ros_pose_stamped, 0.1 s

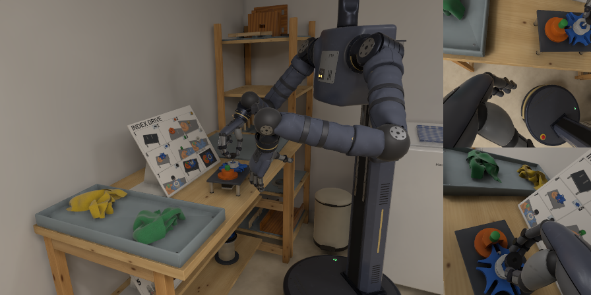R 490 -23 973, -4 19 -98, 99 15 -1, 23, tips 16 28 124, 24 65 125, 7 65 125, -10 42 56, -22 42 50. L 424 264 999, -68 -35 -64, -73 27 63, 96, tips 15 12 123, 21 -106 124, 4 -106 125, -13 -107 122, -28 -104 102. Base. Camera 749 1161 1375, -17 -94 -30, -98 19 -5
right_pose: {position: {x: 0.4900, y: -0.0231, z: 0.9728}, orientation: {x: -0.648, y: -0.756, z: -0.061, w: 0.076}}
right_gripper: {position: 0.0225}
right_thumb: {thumb_x: 0.0158, thumb_y: 0.0275, thumb_z: 0.1240}
right_index: {index_x: 0.0238, index_y: 0.0651, index_z: 0.1250}
right_middle: {middle_x: 0.0066, middle_y: 0.0650, middle_z: 0.1250}
right_ring: {ring_x: -0.0105, ring_y: 0.0424, ring_z: 0.0558}
right_little: {little_x: -0.0220, little_y: 0.0418, little_z: 0.0505}
left_pose: {position: {x: 0.4245, y: 0.2644, z: 0.9989}, orientation: {x: 0.594, y: -0.684, z: -0.103, w: 0.410}}
left_gripper: {position: 0.0960}
left_thumb: {thumb_x: 0.0150, thumb_y: 0.0120, thumb_z: 0.1231}
left_index: {index_x: 0.0211, index_y: -0.1057, index_z: 0.1242}
left_middle: {middle_x: 0.0040, middle_y: -0.1062, middle_z: 0.1253}
left_ring: {ring_x: -0.0126, ring_y: -0.1069, ring_z: 0.1215}
left_little: {little_x: -0.0281, little_y: -0.1044, little_z: 0.1022}
base: {forward: 0.0000, left: 0.0000, turn_left: 0.000}

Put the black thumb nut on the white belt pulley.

right_pose: {position: {x: 0.4902, y: -0.0231, z: 0.9656}, orientation: {x: -0.648, y: -0.756, z: -0.058, w: 0.075}}
right_gripper: {position: 0.0080}
right_thumb: {thumb_x: 0.0164, thumb_y: 0.0423, thumb_z: 0.1196}
right_index: {index_x: 0.0226, index_y: 0.0574, index_z: 0.1229}
right_middle: {middle_x: 0.0062, middle_y: 0.0582, middle_z: 0.1219}
right_ring: {ring_x: -0.0107, ring_y: 0.0426, ring_z: 0.0556}
right_little: {little_x: -0.0212, little_y: 0.0410, little_z: 0.0512}
left_pose: {position: {x: 0.4244, y: 0.2644, z: 0.9988}, orientation: {x: 0.594, y: -0.684, z: -0.103, w: 0.410}}
base: {forward: 0.0003, left: 0.0000, turn_left: 0.000}
